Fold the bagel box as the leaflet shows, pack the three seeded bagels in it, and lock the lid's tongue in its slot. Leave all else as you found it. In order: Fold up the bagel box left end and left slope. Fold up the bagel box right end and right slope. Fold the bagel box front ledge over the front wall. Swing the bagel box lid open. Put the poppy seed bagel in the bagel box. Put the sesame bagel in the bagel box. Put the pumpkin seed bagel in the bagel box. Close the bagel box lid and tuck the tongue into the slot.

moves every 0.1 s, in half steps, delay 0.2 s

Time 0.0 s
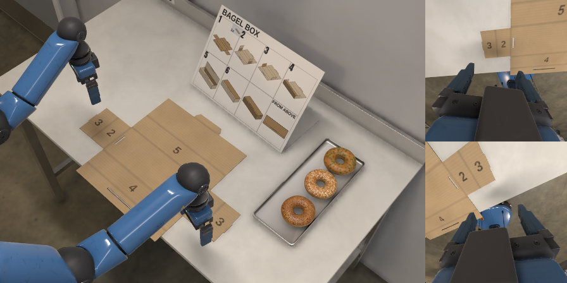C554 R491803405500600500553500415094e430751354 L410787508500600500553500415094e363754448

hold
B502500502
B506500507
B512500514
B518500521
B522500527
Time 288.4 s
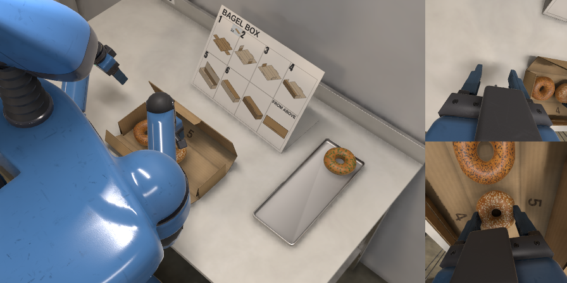C554 R469829484505600505568492573074e472786403 L423813547530592523572494431060e398792461

R501508498
R499508497
hold
R500502500
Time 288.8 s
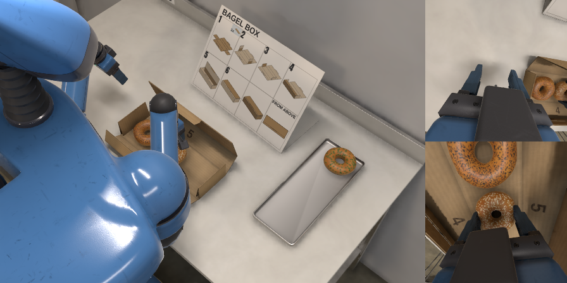C554 R469832485503600504568495573074e472785404 L423812547530592523572494431060e398792461

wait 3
R500502500500500500521
hold
hold
R500500500
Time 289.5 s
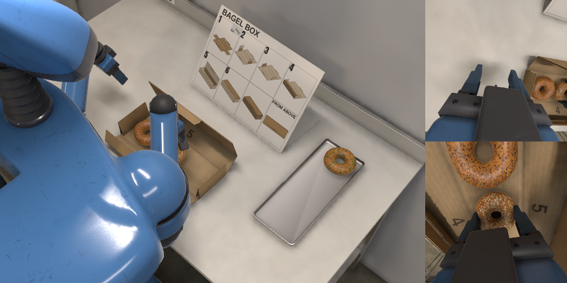C554 R469833485503600504568495573074e472786403 L423812547530592523572494431060e398792461

hold
hold
hold
R499492497501500498500
R499482497505500496500
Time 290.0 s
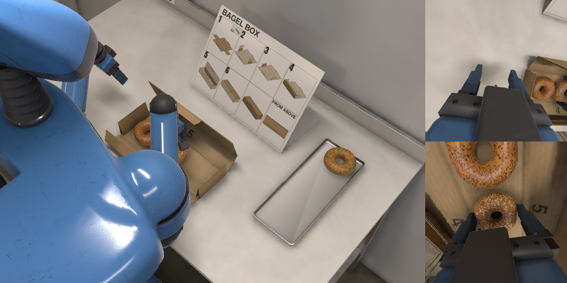C554 R469833485503600504568495573094e472786404 L423812547530592523572494431060e398792461

R499478497506500494500
R499478497506498494500
R500482496505498496500
R501484494505500496500
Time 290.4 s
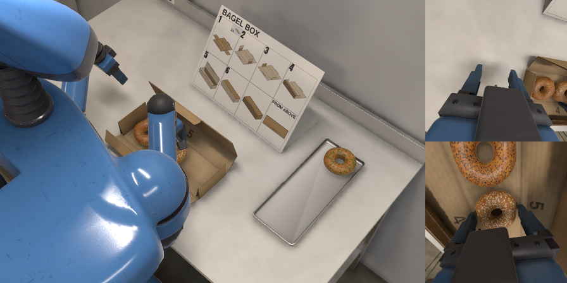C554 R469830485506600507568491573094e472786402 L423812547530592523572494431060e398792461

R502486492505500496500
R500486491505500496500
R501484489505500496500
R501484489504500497500
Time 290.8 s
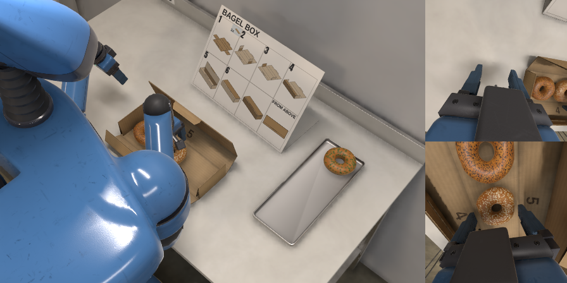C554 R469826483509599511567486573094e471787400 L423812547530592523572494431060e398792461

R501490494
R501496498501500498500
hold
hold
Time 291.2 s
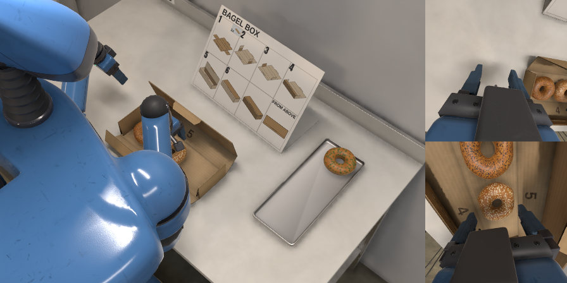C554 R469823481511598513566483573094e471788397 L423812547530592523572494431060e398792461

hold
hold
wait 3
R517484482504500497500
R533470463507500495500
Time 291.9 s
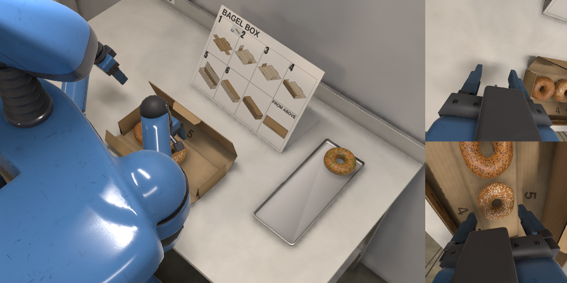C554 R469823481512598514566482573094e471788397 L423812547530592523572494431060e398792461

R540466458508500493500
R543468457508502493500
R551474450508506493500
R563482445507510495500
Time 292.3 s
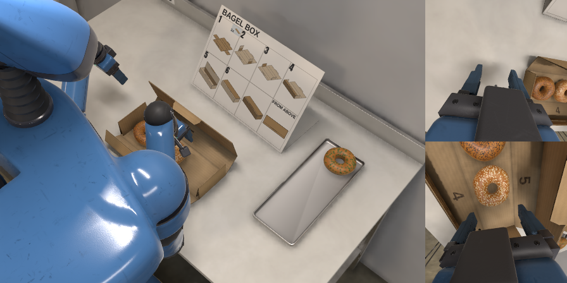C554 R477817474516597519565475572094e473791391 L423812547530592523572494431060e398792461

R570484444509512496500
R572484445508514498500
R570490453506518501500
R567496463505522503500
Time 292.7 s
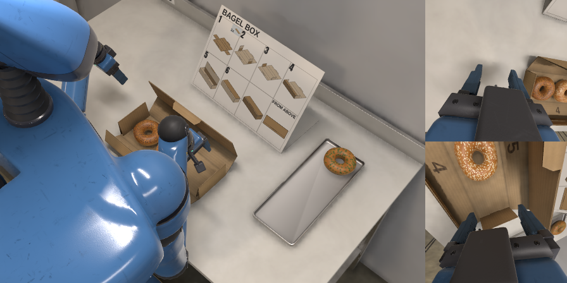C554 R491813462520595524570468564094e476795379 L423813547530592523572494431060e398792461

R567500468505524503500
R565500467504524505500
R566500465506524506500
R567502468506524506500
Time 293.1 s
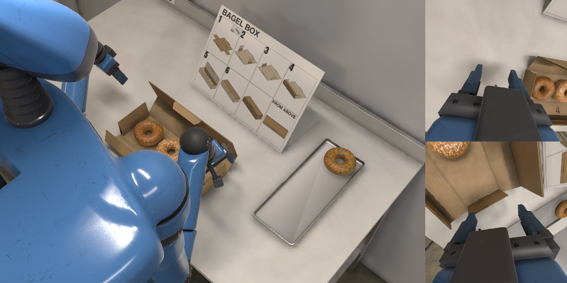C554 R506812454522594525580468550094e477796372 L423812547530592523572494431060e398792461

R568502466504524505500
R569502469504524505500
R573502482506526506500
R579504497508528506500
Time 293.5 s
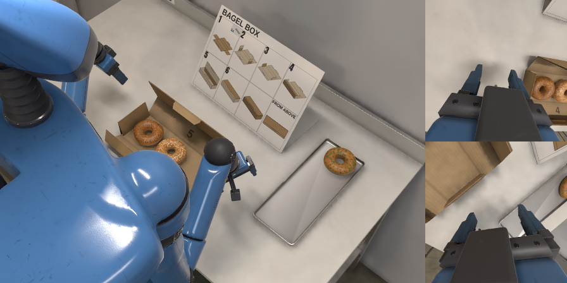C554 R521812446522594525590470533094e479796368 L423812547530592523572494431060e398792461

R580508502506528506500
R580510502506530506500
R580508502508530506500
R580506502508530506500
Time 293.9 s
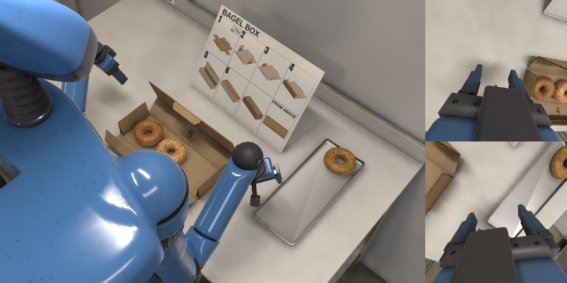C554 R539814445522594525596474512094e483795372 L423812547530592523572494431060e398792461

R580506502505530507500
R577506505505528507500
R570508517508528506500
R563510531508528506500
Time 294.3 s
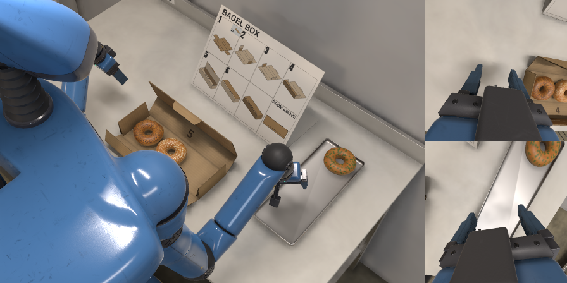C554 R557816445522594525597480488094e492793378 L423812547530592523572494431060e398792461

R560510536506528506500
R560512536506528506500
R558512535506528506500
R556512534508526506500
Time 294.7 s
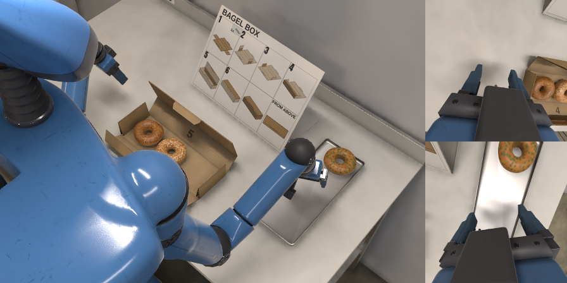C554 R572818452523594525593487466094e502789385 L423812547530592523572494431060e398792461

R557510533508526506500
R558510535506526506500
R555512545506524506500
R555514559504520505500
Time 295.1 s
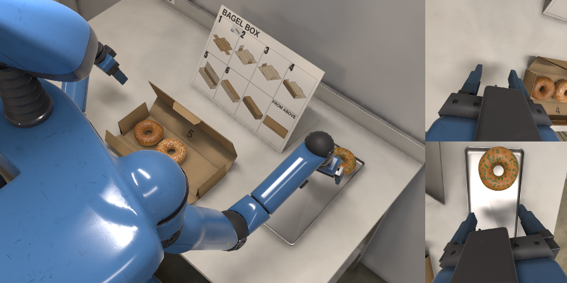C554 R585821460523594525584494447094e511783392 L423812547530592523572494431060e398792461

R555514563505516503500
R550514560505514503500
R536514544
R522512527501502498500
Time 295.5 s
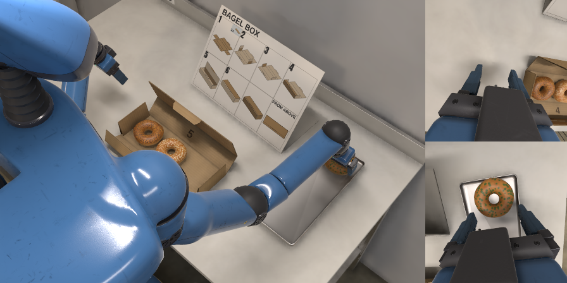C554 R597825472523594525576499435094e523770403 L423812547530592523572494431060e398792461

R509508514
R500502504500500500500
hold
hold
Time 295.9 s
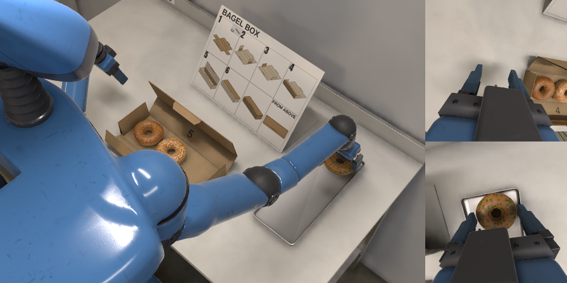C554 R602827477523594525574499433094e530759410 L423812547530592523572494431060e398792461

hold
hold
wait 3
R500506500
R497514501
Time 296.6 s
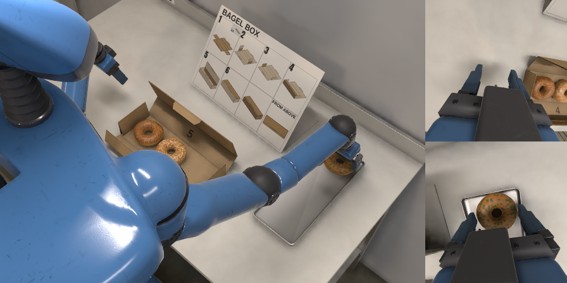C554 R602827477523594525574500433094e530759410 L423812547530592523572494431060e398792461

R497512501
R500508500
R500508500
R500508500
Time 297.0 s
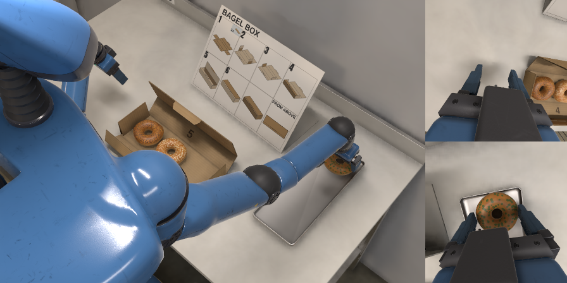C554 R601829478523594525574500433094e530759410 L423812547530592523572494431060e398792461

R500508500
R498510499
R500510500
R500510500
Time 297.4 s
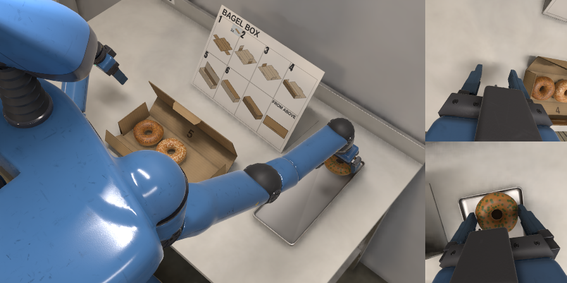C554 R601831478523594525574500433094e530758411 L423812547530592523572494431060e398792461

R500510500
R500512500
R498514499
R498514499
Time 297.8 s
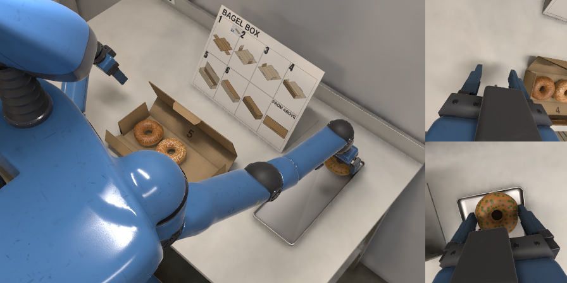C554 R601832478523594525574499433094e531757411 L423812547530592523572494431060e398792461

hold
hold
R498508499500500500490
R498508499500500500490
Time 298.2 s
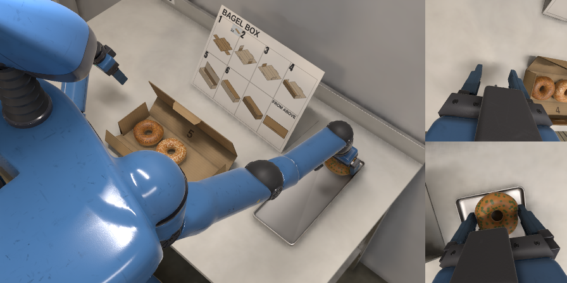C554 R601833478523594525574499433094e531756412 L423812547530592523572494431060e398792461

R498508499499500502490
hold
R498506499501500503490
R498506499502500501490
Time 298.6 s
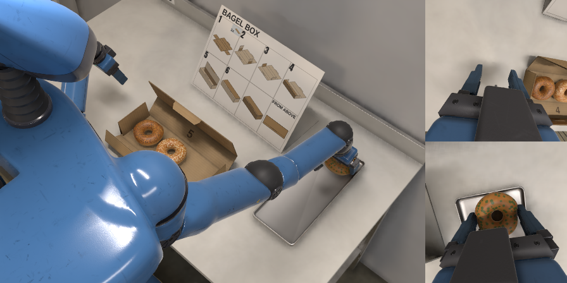C554 R601834478524594525574499433086e531756412 L423812547530592523572494431060e398792461

R498506499500500500490
R498506499499500502494
hold
hold
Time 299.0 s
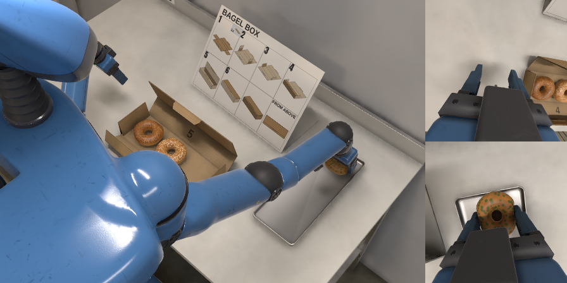C554 R601834478524594525574499433073e531756411 L423812547530592523572494431060e398792461

hold
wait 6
R498496499
R496488498
R495484497
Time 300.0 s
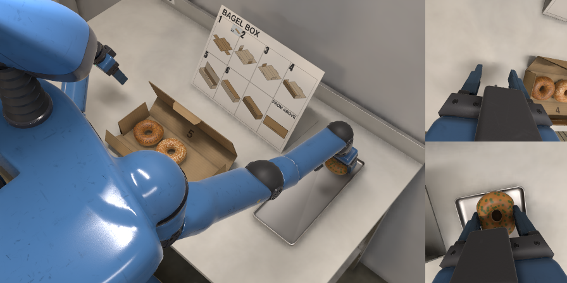C554 R601834478523594525574499433072e531756412 L423812547530592523572494431060e398792461

R496480498
R496478495
R496478495
R498478495
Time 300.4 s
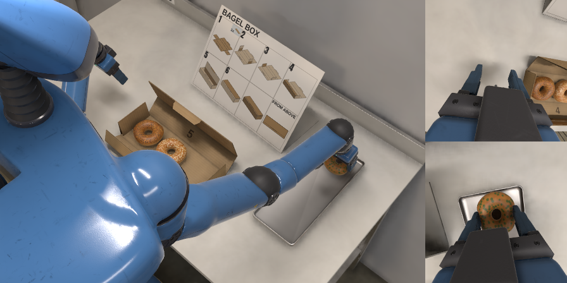C554 R601830477523594525574500433072e529759410 L423812547530592523572494431060e398792461

R498478495
R497478496
R497480496
hold
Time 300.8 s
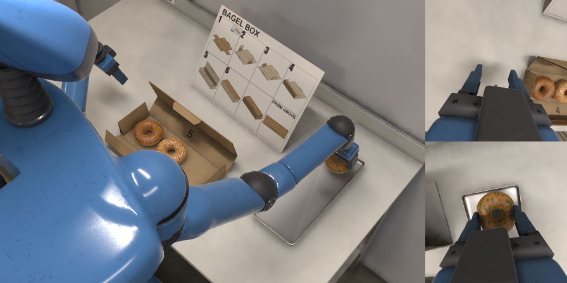C554 R600825476523594525574500433072e528762408 L423812547530592523572494431060e398792461

R498496499
hold
hold
hold
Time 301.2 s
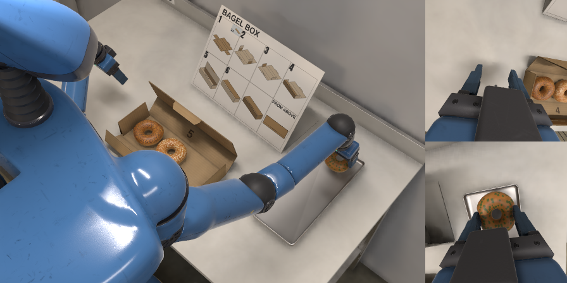C554 R600823476523594525574500433072e527763407 L423812547530592523572494431060e398792461

hold
hold
hold
hold
hold
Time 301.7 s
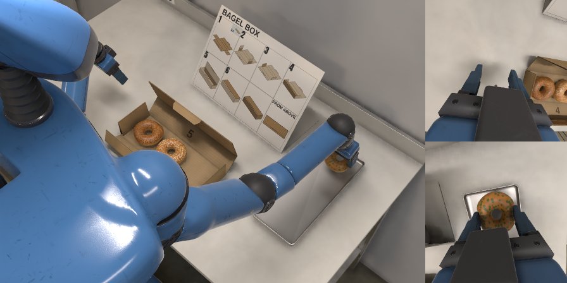C554 R600823476523594525574500433072e527763407 L423812547530592523572494431060e398792461

hold
hold
hold
hold
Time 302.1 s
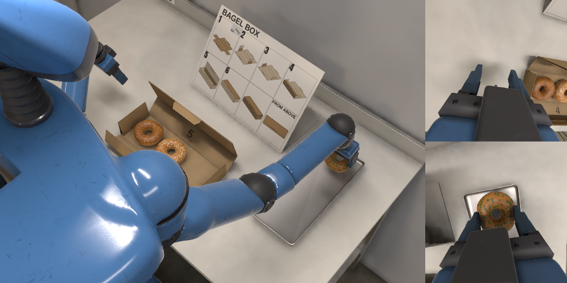C554 R600823476523594525574500433072e527763407 L423812547530592523572494431060e398792461

hold
hold
hold
hold
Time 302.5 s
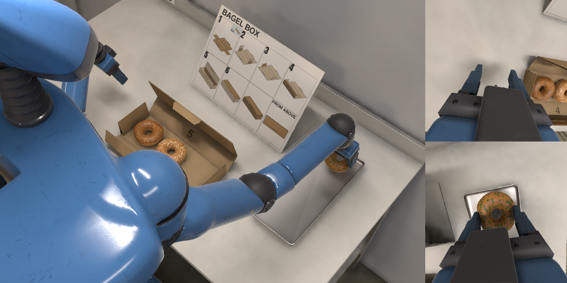C554 R600823476523594525574500433072e527763407 L423812547530592523572494431060e398792461

hold
hold
hold
hold
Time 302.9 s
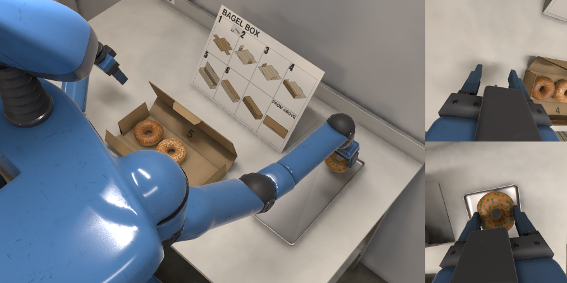C554 R600823476523594525574500433072e527763407 L423812547530592523572494431060e398792461

hold
hold
hold
hold
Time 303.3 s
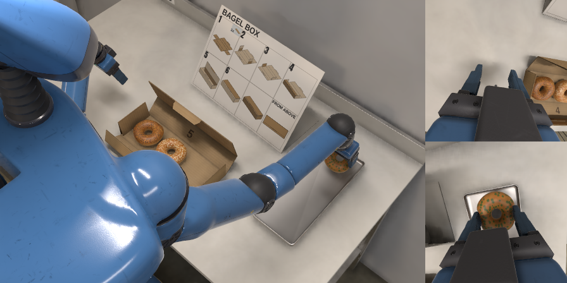C554 R600823476523594525574500433072e527763407 L423812547530592523572494431060e398792461

hold
hold
hold
R483490480
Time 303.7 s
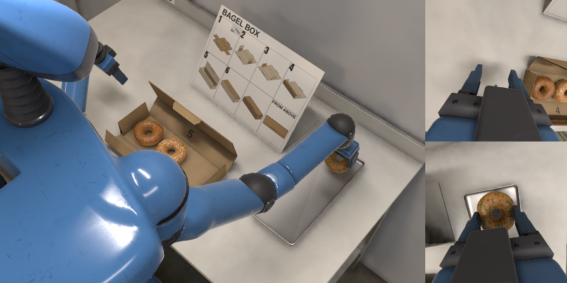C554 R600823476523594525574500433072e527763407 L423812547530592523572494431060e398792461

R468480463
R461476454
R460476456
R462478457
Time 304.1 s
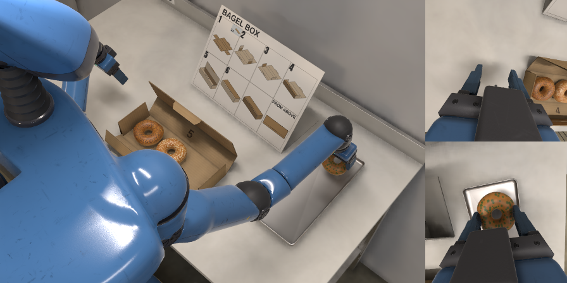C554 R596821472523594525574500433072e523770404 L423813547530592523572494431060e398792461

R461478459
R454482460
R446486460
R443488458
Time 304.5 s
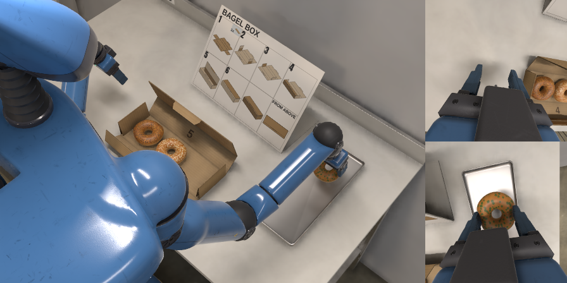C554 R588816462523594525574500433072e516779396 L423812547530592523572494431060e398792461

R444486457
R444486457
R445488459
R445490462
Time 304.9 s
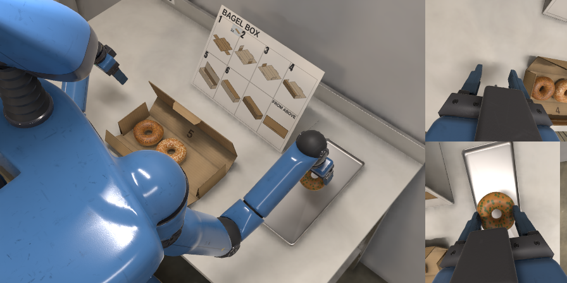C554 R576813453523594525574500433072e506786388 L423812547530592523572494431060e398792461

R445490464
R443494474
R440496489
R438498494
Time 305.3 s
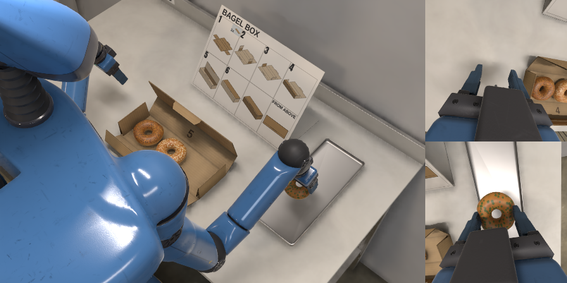C554 R563811445523594525574500433072e497791381 L423812547530592523572494431060e398792461

R438498494
R439500495
R438500497
R437498496
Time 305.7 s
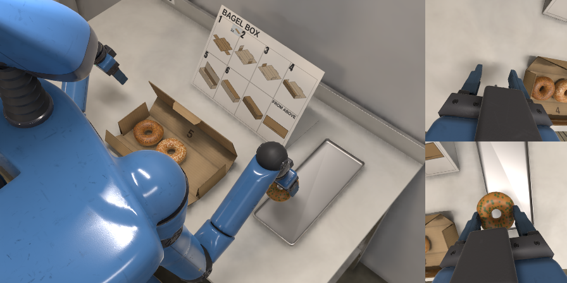C554 R550810442523594525574499433072e489794376 L423812547530592523572494431060e398792461

R438496494
R438498494
R438498497
R441500509
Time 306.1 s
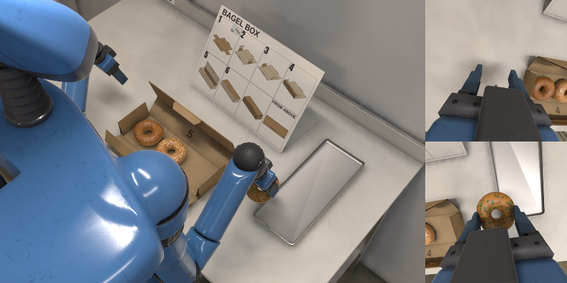C554 R536810441523594525574500433072e483796371 L423812547530592523572494431060e398792461

R443500522
R442500528
R442500528
R440500527
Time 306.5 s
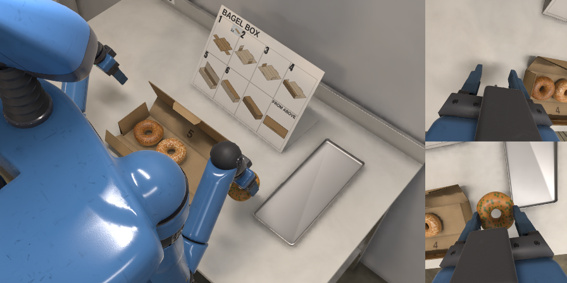C554 R522810443523594525574499433072e479796367 L423812547530592523572494431060e398792461

R442500528
R442498528
R444498529
R453502529
